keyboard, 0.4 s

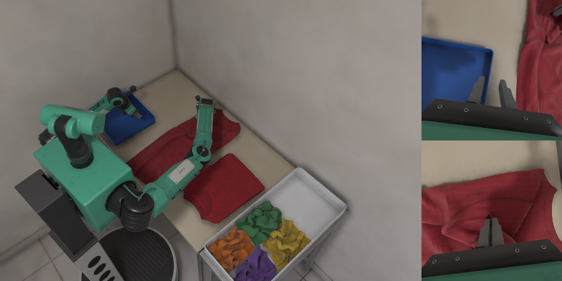R -41 1498 1293, -8 96 26, 78 -11 61, 3. L -399 1393 1266, 33 90 27, 64 0 -77, 30. Base. Camera 1543, 0 79 61, 100 0 0

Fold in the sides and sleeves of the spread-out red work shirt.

R> d24 r36 s21 k1 q1 l1 x3
